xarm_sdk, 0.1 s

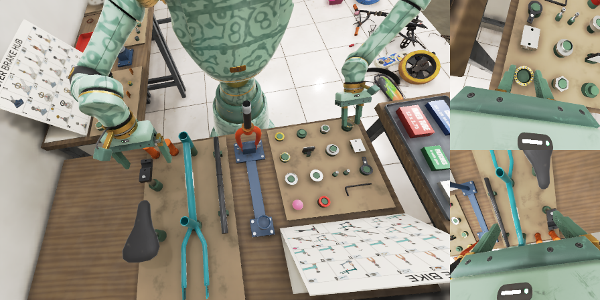R 503 -292 293, 26 0 -97, 1 -100 0, 110. L 339 412 44, 64 1 -77, 1 -100 0, 39. Base. Camera 746 -36 787, -44 -7 -90, 10 99 -13
right.set_servo_cartesian([502.8, -291.9, 293.1, 179.9, -15.0, 0.4])
right.set_gripper_position(850)
left.set_servo_cartesian([339.4, 412.1, 43.9, -180.0, -39.8, 0.5])
left.set_gripper_position(299)
base.move(0.0, 0.0, 0.0)

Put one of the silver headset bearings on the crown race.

right.set_servo_cartesian([502.8, -292.0, 293.1, 179.9, -15.0, 0.4])
left.set_servo_cartesian([339.8, 412.6, 64.0, -180.0, -39.9, 0.5])
left.set_gripper_position(221)
